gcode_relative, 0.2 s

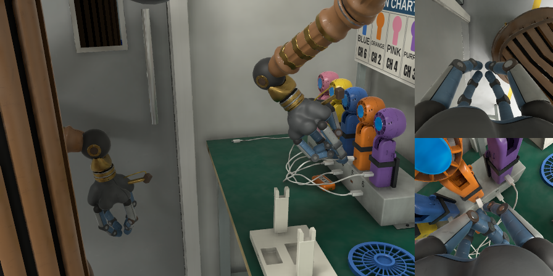R 655 -123 910, 42 -52 -74, -79 19 -58, 0, tips 0 35 115, 7 3 179, -1 -8 139, -15 2 180. L 205 281 670, 16 0 -99, 34 -94 6, 16, tips 0 18 179, 18 0 178, 0 -18 179, -17 0 178. Base. Camera -193 -754 1386, 52 76 -38, 81 -58 -4

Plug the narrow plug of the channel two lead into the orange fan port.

T1 M100 (index) 4.3 -0.8 1.3
T1 M100 (ring) 0.5 -1.0 0.7
T2 G91 G1 X0.0 Y0.0 Z0.0 A0.0 B0.0 C0.0 S15.7
